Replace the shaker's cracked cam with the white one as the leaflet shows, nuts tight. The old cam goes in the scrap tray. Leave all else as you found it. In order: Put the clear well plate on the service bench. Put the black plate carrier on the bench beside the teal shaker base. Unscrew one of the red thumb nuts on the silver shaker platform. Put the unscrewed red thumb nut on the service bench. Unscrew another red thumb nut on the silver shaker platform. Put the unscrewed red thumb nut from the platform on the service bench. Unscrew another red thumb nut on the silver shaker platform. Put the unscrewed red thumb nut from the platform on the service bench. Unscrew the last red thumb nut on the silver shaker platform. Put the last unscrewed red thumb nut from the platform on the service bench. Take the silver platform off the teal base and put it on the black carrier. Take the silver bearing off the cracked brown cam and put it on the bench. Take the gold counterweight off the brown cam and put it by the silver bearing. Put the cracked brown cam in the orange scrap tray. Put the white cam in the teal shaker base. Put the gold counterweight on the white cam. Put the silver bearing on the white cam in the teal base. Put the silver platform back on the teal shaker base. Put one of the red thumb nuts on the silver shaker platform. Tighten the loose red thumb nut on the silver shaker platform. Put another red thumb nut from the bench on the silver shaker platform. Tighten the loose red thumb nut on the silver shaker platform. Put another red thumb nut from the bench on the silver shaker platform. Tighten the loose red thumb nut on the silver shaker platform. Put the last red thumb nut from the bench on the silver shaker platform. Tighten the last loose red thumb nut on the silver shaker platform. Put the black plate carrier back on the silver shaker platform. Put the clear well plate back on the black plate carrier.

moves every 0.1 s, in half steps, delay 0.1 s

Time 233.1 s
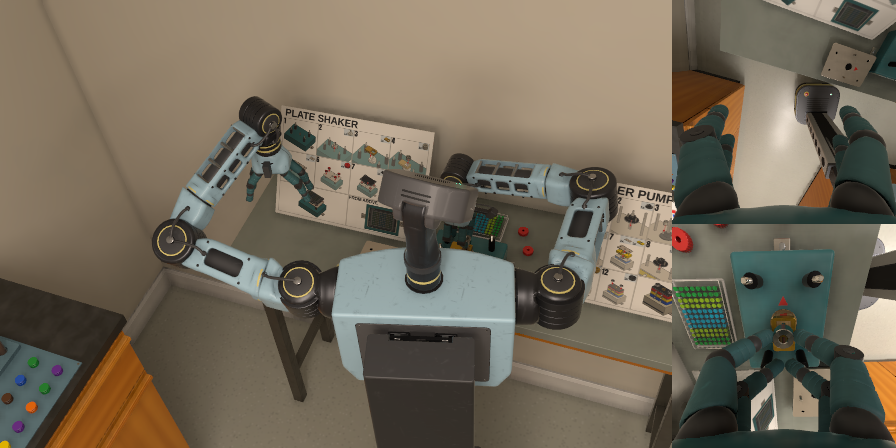C548 R527876570500600499459499409019t519482631i519517631m481509629r481492629e592810531 L427819564499600500599501488111t519566631i519434631m481434631r481566631e383800512

R515470486500502500500
R534464470
R561472451499502498500
R582486431499502498500
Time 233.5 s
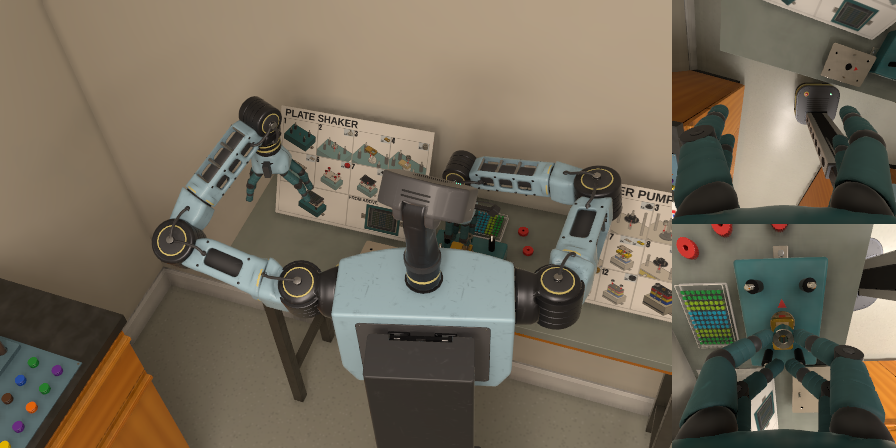C548 R530872567500600500458500409019t519482631i519517631m481509629r481492629e598808528 L427819564499600500599501488111t519566631i519434631m481434631r481566631e383800512

R599498419498502496500
R606508411496504495500
R602516413
R593528422496504495500
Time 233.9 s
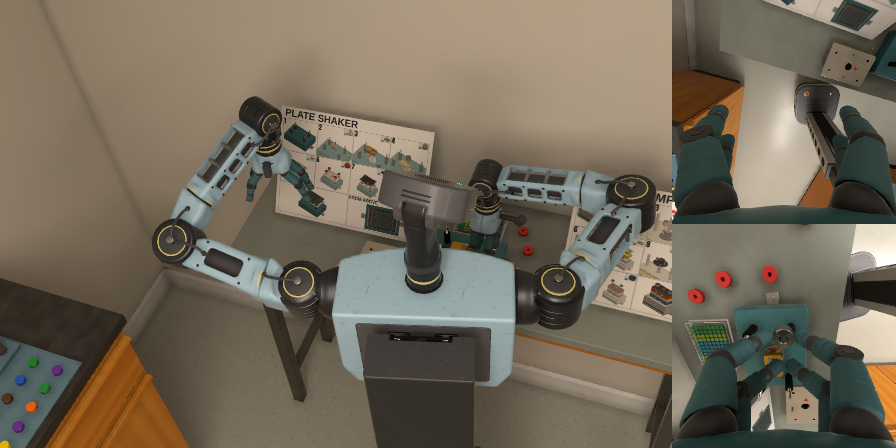C548 R546871554501600499457500410019t519482631i519517631m481509629r481492629e613808516 L427819564499600500599501488111t519566631i519434631m481434631r481566631e383800512

R573550436
R550580456e525522464
R525604474
R510614488i501494498
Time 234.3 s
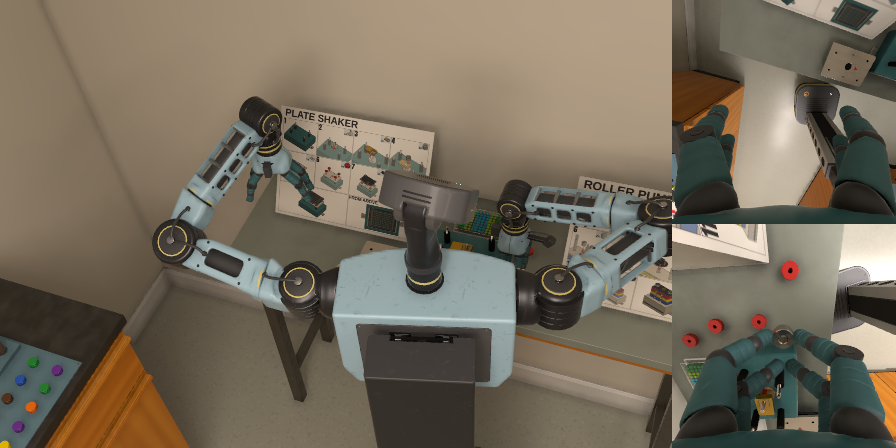C548 R557879545502600498456500410019t519482631i519517631m481509629r481492629e620810507 L427819564499600500599501488111t519566631i519434631m481434631r481566631e383800512

R504604494
R500580496
R500552496
R501528497
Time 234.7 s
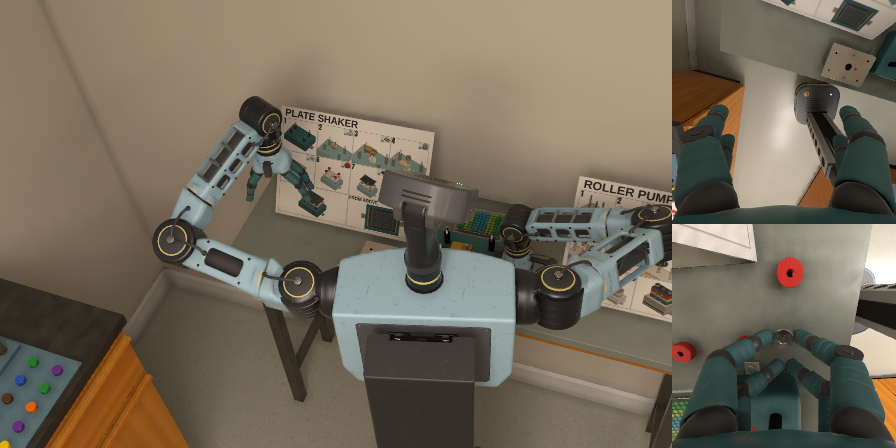C548 R558898544503600497456499410019t519482631i519517631m481509629r481492629e618817509 L427819564499600500599501488111t519566631i519434631m481434631r481566631e383800512

R501514497i501494498
Ri501494498
Ri501495498
Ri501495498
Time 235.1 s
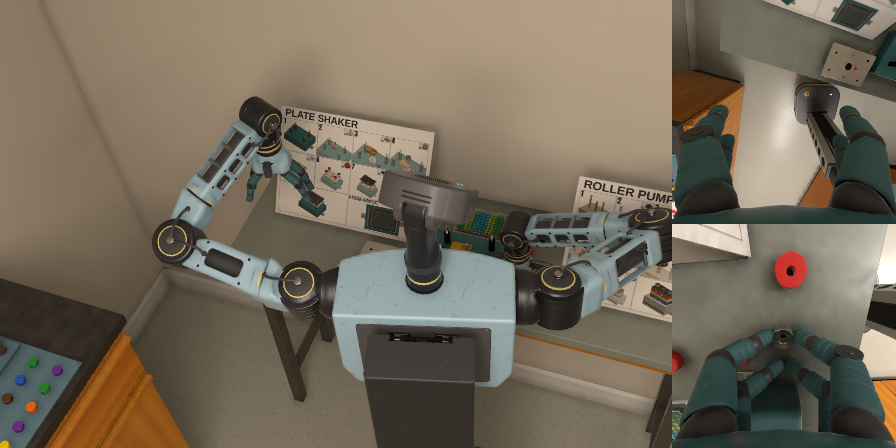C548 R558900544503600498456499410018t519482631i519516631m481509629r481493629e618818509 L427819564499600500599501488111t519566631i519434631m481434631r481566631e383800512

Ri501495498
Ri501495498
Rt500502500i501496499
Rt500501500i500499500
Rt500499500i500501500m500501500r500499500
Rt500496500i500503500m500504500r500496500
Rt500494500i500505500m500506500r500494500
Rt500490500i500509500m500516501r500483501
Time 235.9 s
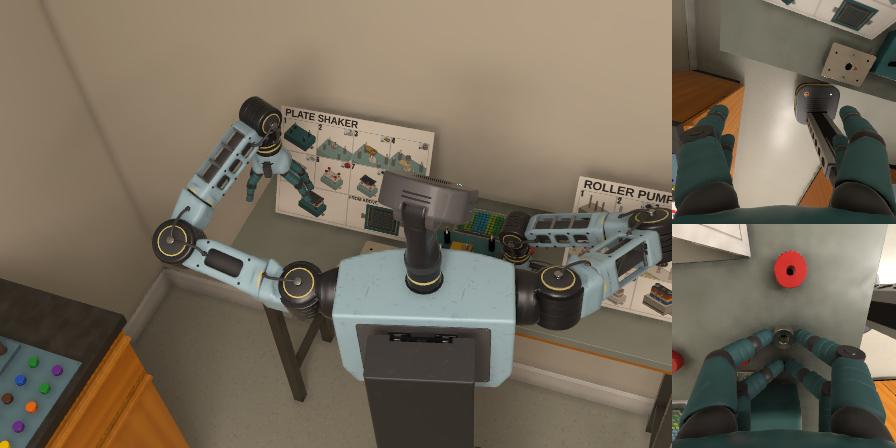C548 R558900544503600498456500410021t519481630i519518630m481510629r481491629e618818509 L427819564499600500599501488111t519566631i519434631m481434631r481566631e383800512

Rt500490501i500511501m500518502r500480502
Rt500491501i500510501m500518502r500480502
Ri500504501m500515502r500483502
Rt499500500i500498500m500508502r500491502
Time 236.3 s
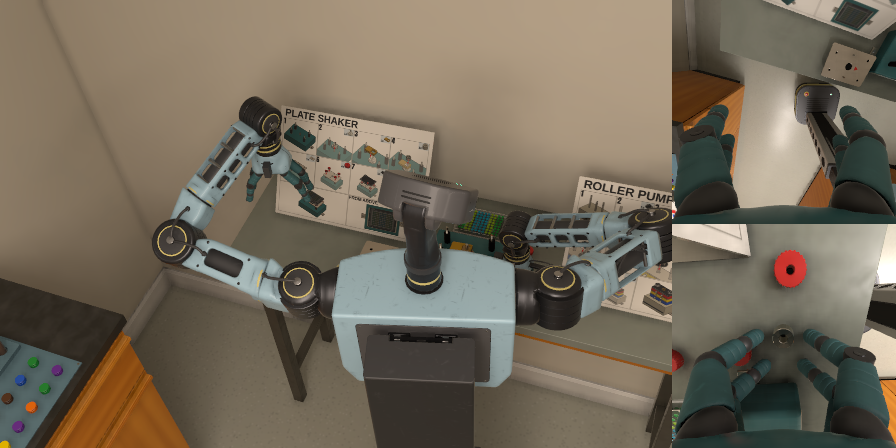C548 R558900544503600498456499410043t519470631i519529631m481526630r481474630e618818509 L427819564499600500599501488111t519566631i519434631m481434631r481566631e383800512

Rt500504499i500493499m500496500r500504500
Rt500505499m500494500r500507500
Rm500493500
Rt500502500r500506500
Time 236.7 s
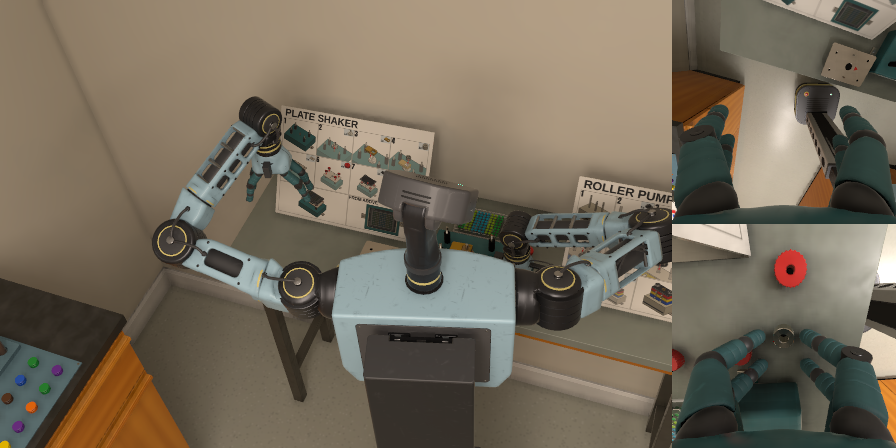C548 R558900544503600498456499410034t519474630i519523631m481525630r481474630e618818509 L427819564499600500599501488111t519566631i519434631m481434631r481566631e383800512

Rt500502500i500498500m500495500r500506500
R503496496t500501500i500499500m500497500r500503500
R504482498t500498500i500503500m500501500r500498500
R504454498t500495501i500508501m500507501r500493501
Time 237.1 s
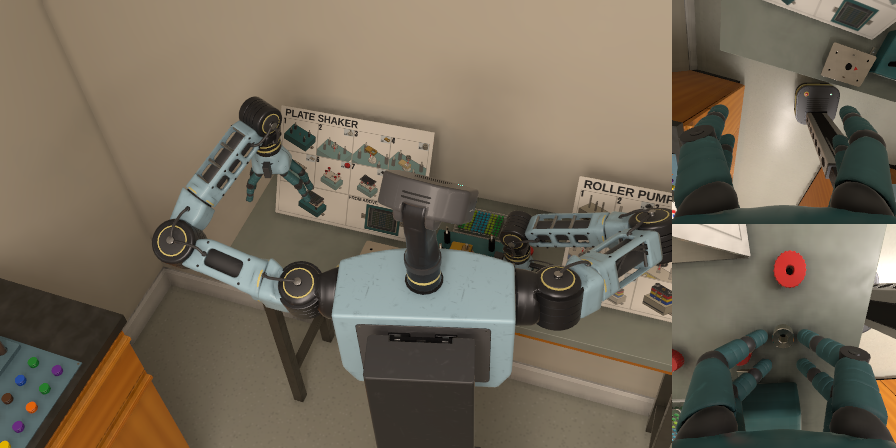C548 R558900543503600498456499410030t519475630i519522630m481522630r481479630e618818509 L427819564499600500599501488111t519566631i519434631m481434631r481566631e383800512

R502418499t500494501i500509501m500509501r500491501
R492398506
R476396518t500498500i500503500e493458517
R453412536500498500500e472466543
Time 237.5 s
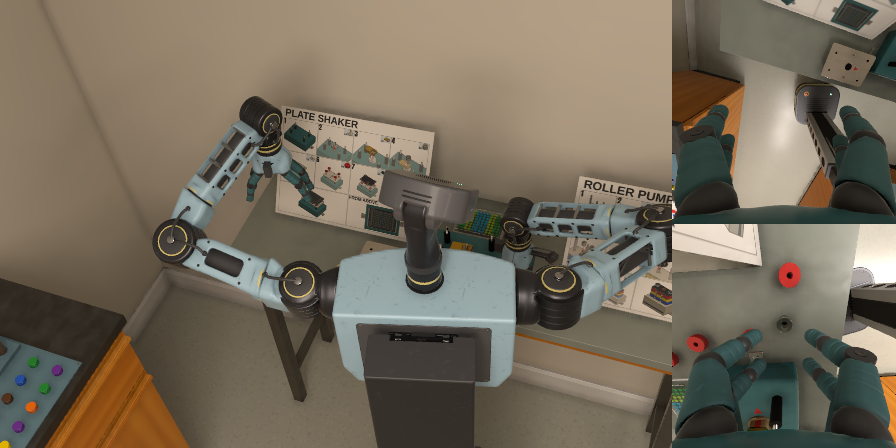C548 R557884545503600498456500410045t519469631i519530631m481530631r481470631e619812508 L427819564499600500599501488111t519566631i519434631m481434631r481566631e383800512

R430434556501496502500e448474567
R411452572e427482584
R401464579502496504500
R401470579502496504500
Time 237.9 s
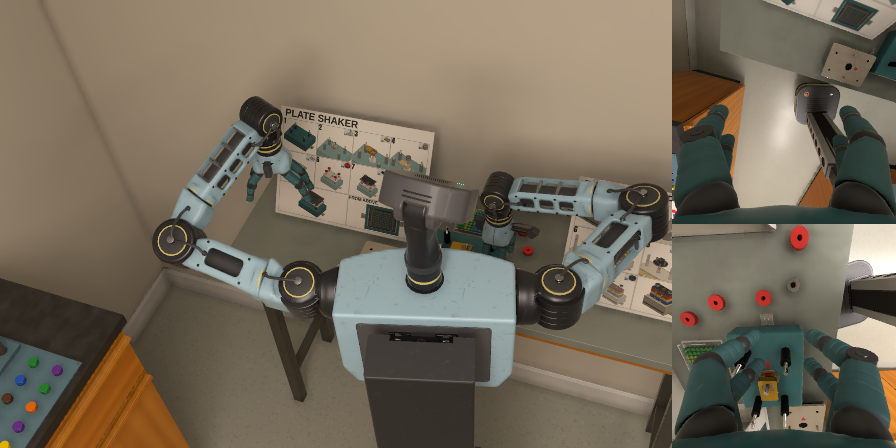C548 R546875554502600498457499410045t519469631i519530631m481530631r481470631e613809517 L427819564498600500599501488111t519566631i519434631m481434631r481566631e383799512

R406478577503496505500
R422500564503496505500
R444526545
R468544526504498503500
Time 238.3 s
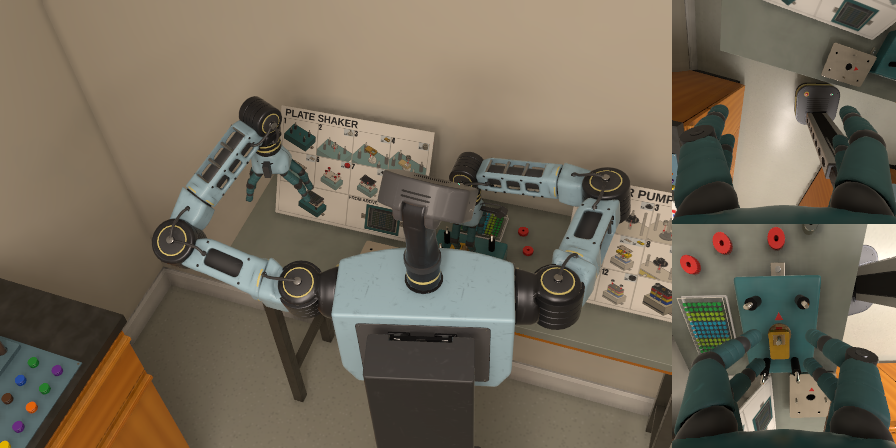C548 R531873567500600498459498409045t519469631i519530631m481530631r481470631e598808529 L427819564499600500599501488111t519566631i519434631m481434631r481566631e383800512

R487544511
R498530501
R503516496
hold
